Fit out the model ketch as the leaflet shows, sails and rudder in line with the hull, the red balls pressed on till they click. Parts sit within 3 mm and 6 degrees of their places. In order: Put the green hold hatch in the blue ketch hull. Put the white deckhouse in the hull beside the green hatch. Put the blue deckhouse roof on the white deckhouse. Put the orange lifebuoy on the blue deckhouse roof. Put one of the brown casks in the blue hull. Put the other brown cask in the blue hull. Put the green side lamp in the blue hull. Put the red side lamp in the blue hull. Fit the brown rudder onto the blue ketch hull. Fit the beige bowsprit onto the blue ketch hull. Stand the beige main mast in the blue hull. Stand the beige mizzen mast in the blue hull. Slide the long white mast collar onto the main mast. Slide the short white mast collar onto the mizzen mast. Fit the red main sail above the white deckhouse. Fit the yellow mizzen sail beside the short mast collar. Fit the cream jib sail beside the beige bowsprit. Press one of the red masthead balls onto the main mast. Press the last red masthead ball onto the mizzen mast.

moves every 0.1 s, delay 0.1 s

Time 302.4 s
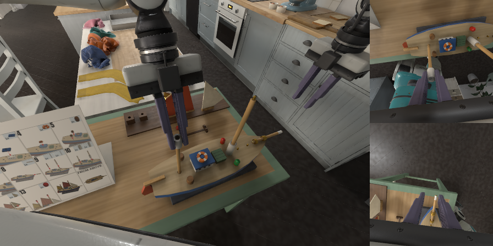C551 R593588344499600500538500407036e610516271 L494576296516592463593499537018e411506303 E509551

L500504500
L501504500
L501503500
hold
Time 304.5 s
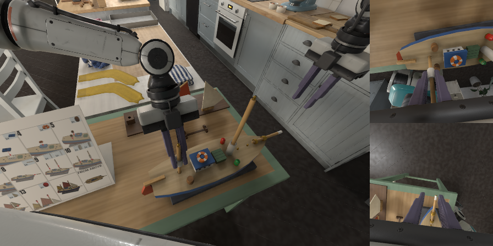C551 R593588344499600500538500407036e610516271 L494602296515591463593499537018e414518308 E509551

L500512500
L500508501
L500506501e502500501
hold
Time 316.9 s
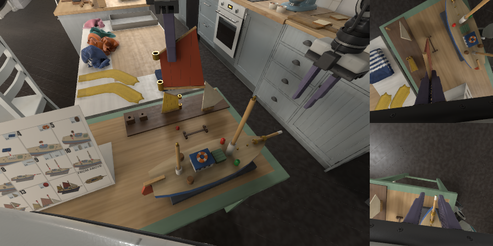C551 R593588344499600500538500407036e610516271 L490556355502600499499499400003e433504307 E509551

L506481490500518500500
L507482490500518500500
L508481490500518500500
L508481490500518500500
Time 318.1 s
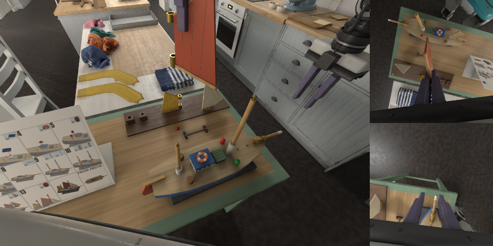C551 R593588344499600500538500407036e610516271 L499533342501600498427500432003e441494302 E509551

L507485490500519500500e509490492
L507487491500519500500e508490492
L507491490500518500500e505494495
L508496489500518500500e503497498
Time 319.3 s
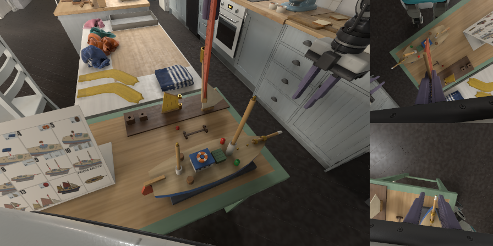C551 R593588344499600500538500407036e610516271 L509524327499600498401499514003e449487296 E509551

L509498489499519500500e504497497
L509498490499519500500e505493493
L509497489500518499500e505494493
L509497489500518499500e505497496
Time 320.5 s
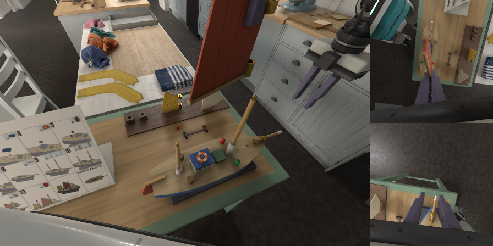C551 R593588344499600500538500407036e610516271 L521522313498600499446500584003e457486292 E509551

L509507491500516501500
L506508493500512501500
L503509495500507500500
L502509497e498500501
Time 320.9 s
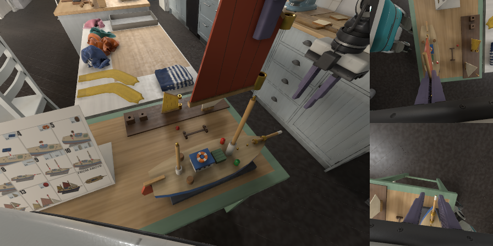C551 R593588344499600500538500407036e610516271 L524526310496600500462499593003e459488293 E509551

L501507499e498499500
L501504500
hold
hold
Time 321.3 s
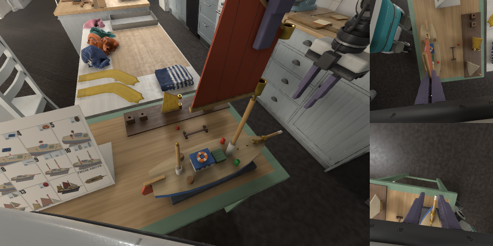C551 R593588344499600500538500407036e610516271 L524528309497600500463499593003e458487293 E509551

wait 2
L499501500
L499503501
L500504501
L501505500
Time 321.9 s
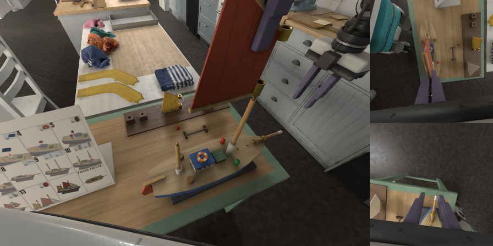C551 R593588344499600500538500407036e610516271 L524529310497600500462499593003e458488294 E509551

L500505500
L499505500
L500504500
L500503500
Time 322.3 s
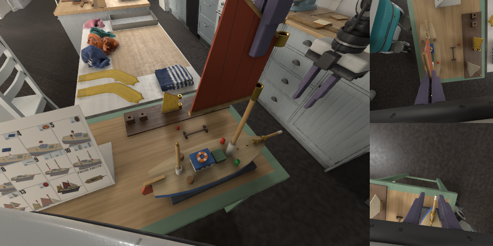C551 R593588344499600500538500407036e610516271 L524531310497600500462499593003e457489295 E509551

hold
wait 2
L500501500
hold
L500502500
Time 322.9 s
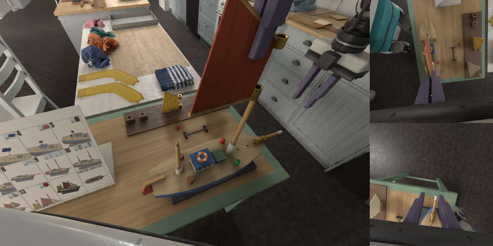C551 R593588344499600500538500407036e610516271 L524532310497600500462499593003e457489295 E509551

L500502500
L500503500
L501504500
L501504500
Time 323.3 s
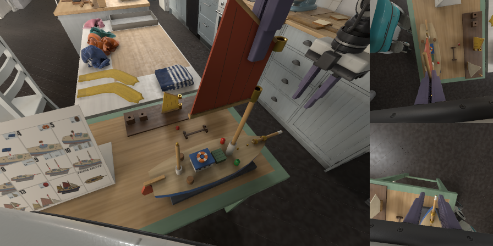C551 R593588344499600500538500407036e610516271 L524533310497600500462499593003e456490296 E509551

L500503499
hold
L500500500
hold
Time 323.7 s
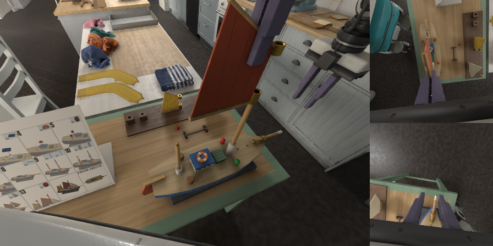C551 R593588344499600500538500407036e610516271 L524534309497600500462499593003e456490296 E509551

hold
L500503500
L500506500
L500510500
L500513499
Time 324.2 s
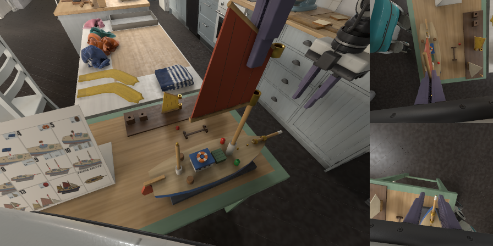C551 R593588344499600500538500407036e610516271 L524536310497600500462499593003e456491297 E509551

L500515500e497503503
L501516500e498503503
L501517500e498505505
L500518500e497506506
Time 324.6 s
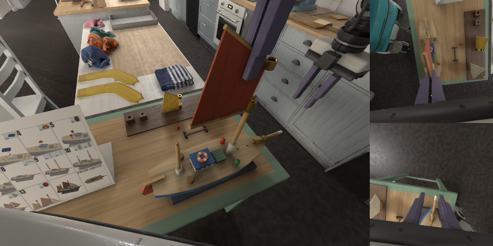C551 R593588344499600500538500407036e610516271 L524541310497600500462499593003e455492298 E509551

L499517500
L499516500
L500515500
L501513500
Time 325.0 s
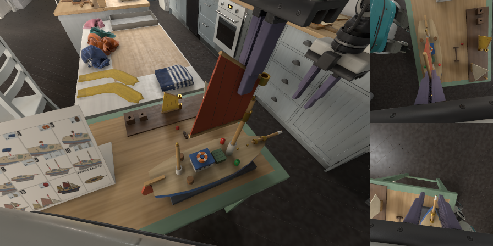C551 R593588344499600500538500407036e610516271 L524550310497600500462499593003e453496301 E509551

L501509500
L500507500
L499505500
L499503500
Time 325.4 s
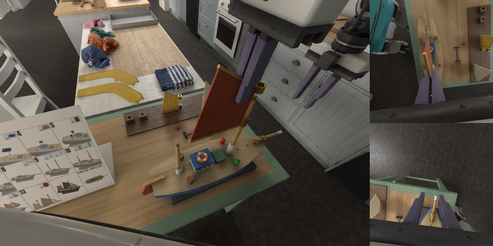C551 R593588344499600500538500407036e610516271 L524554310497600500462499593003e453497302 E509551

L499502500
hold
hold
L500499500
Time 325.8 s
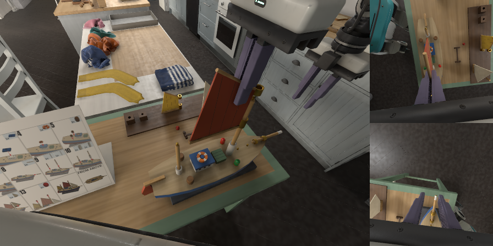C551 R593588344499600500538500407036e610516271 L524555310497600500462499593003e452498303 E509551

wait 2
L500501500
L500503500
L499504501
L499504501
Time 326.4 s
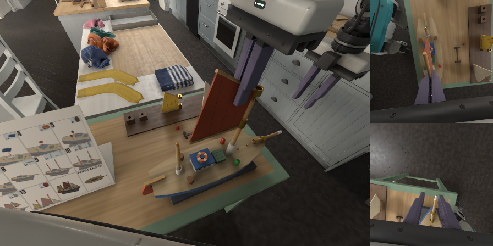C551 R593588344499600500538500407036e610516271 L524556310497600500462499593003e452498303 E509551

L500504500e500499499
L500504500e501499499
L500503500e501500500
L500503500
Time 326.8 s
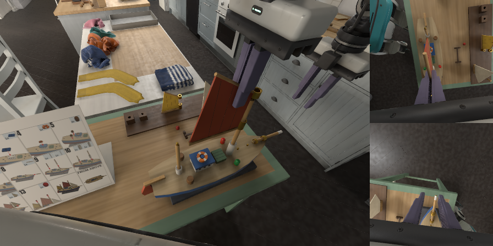C551 R593588344499600500538500407036e610516271 L524557310497600500462499593003e452498303 E509551

L500503500
L500504500
L500503500
L500503499
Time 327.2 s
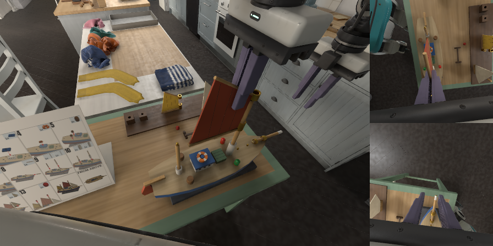C551 R593588344499600500538500407036e610516271 L524559310497600500462499593003e451499303 E509551

L500503499
L500503500
L499502501
L499503501500500501500
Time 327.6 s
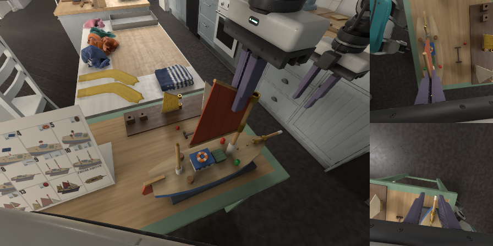C551 R593588344499600500538500407036e610516271 L524560310497600500462499593003e451499304 E509551

hold
hold
hold
L499502500
L500505500
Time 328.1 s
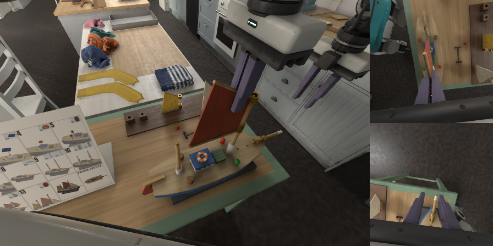C551 R593588344499600500538500407036e610516271 L524561310497600500462499593003e451500304 E509551

L500509500
L500512499
L500514499
L499514499
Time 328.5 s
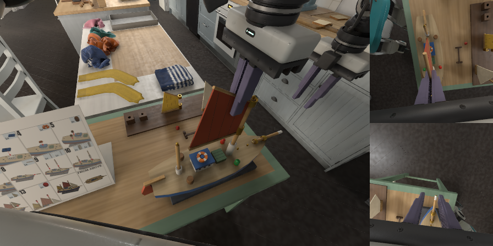C551 R593588344499600500538500407036e610516271 L524565310497600500462499593003e451502305 E509551

L499513500e501503502
L499513501e501502501
L499512500
L500511500
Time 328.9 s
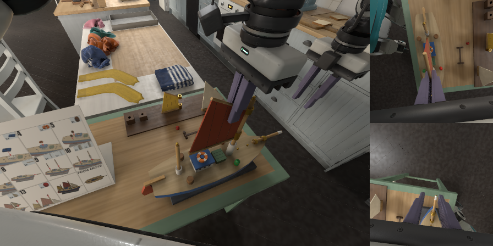C551 R593588344499600500538500407036e610516271 L524571310497600500462499593003e451504306 E509551

L500509500
L500508500
L499507500
L499506499
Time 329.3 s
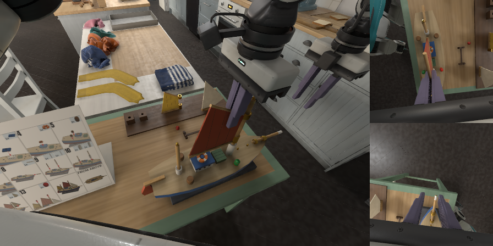C551 R593588344499600500538500407036e610516271 L524575310497600500463499593003e451506307 E509551

L499505500
L500504500
hold
L499501500
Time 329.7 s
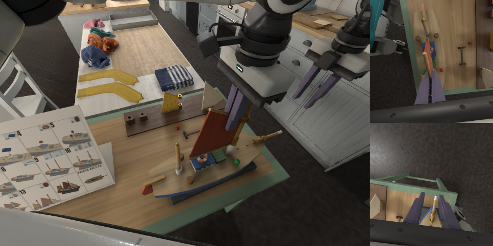C551 R593588344499600500538500407036e610516271 L524577310497600500462499593003e451507307 E509551

L499501500
hold
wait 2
L500501499
L500502499
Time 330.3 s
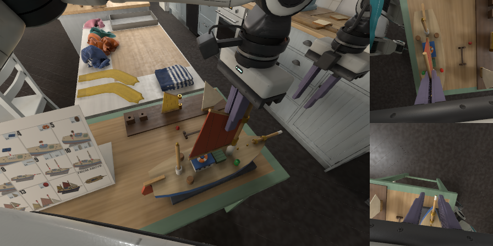C551 R593588344499600500538500407036e610516271 L524577310497600500462499593003e451507307 E509551

hold
L499502500
hold
hold
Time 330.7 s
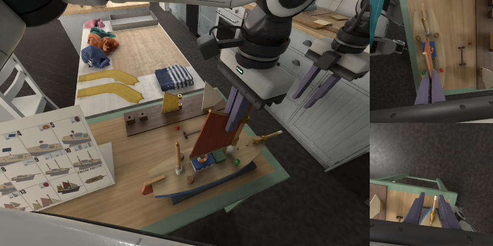C551 R593588344499600500538500407036e610516271 L524577310497600500462499593003e451507307 E509551

hold
L500502500499500501521
hold
hold
hold
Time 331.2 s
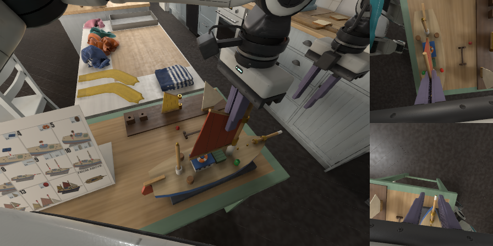C551 R593588344499600500538500407036e610516271 L524577310497600500462499593003e451507307 E509551

hold
L500501500
hold
hold
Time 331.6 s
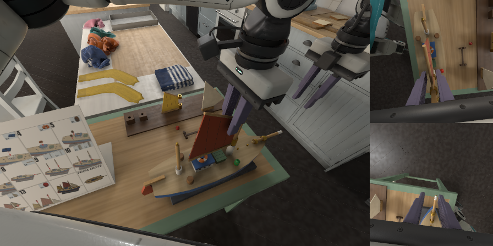C551 R593588344499600500538500407036e610516271 L524578310496600499462499593024e451507307 E509551

hold
L500491499
L500480499e500488495
L501468500e501483492
L501461500e503483491
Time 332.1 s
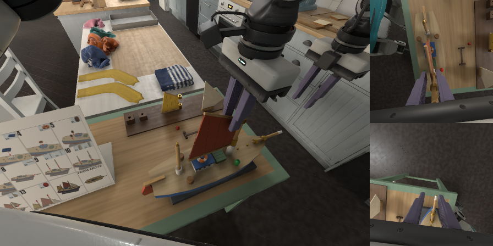C551 R593588344499600500538500407036e610516271 L524570309496600499462499593024e451503305 E509551

L501459500e503484491
L500460501e503484491
L497467503500496500500
L494476506500492500500
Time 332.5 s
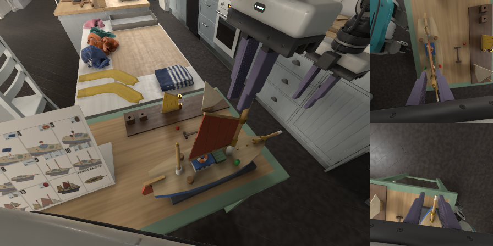C551 R593588344499600500538500407036e610516271 L524553310497600499460499592024e452497302 E509551

L491488511500487500500
L488498516500483500500
L486503517501481500500
L486503516501481500500e488497500
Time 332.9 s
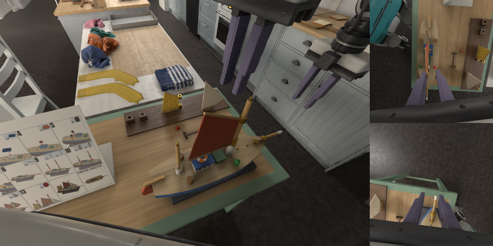C551 R593588344499600500538500407036e610516271 L519551316497600499440499580024e448496302 E509551

L486502515500481500500e489497499
L487501516500481500500e490499501
L487501516500481500500e490500501
L487501516500481500500e490499501
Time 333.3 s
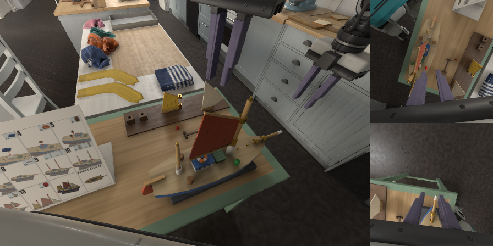C551 R593588344499600500538500407036e610516271 L513551322498600498419499559024e444495302 E509551

L487501515500482500500
L488501515501482500500
L488502516501481500500
L488502516500481500500
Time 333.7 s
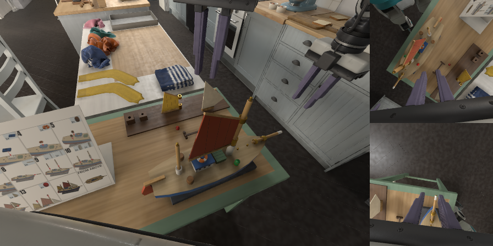C551 R593588344499600500538500407036e610516271 L508552329499600498406499534024e440495303 E509551

L487502516500481500500e494499500
L487503516500481500500e494498499
L488505515500482499500
L489509514499482499500
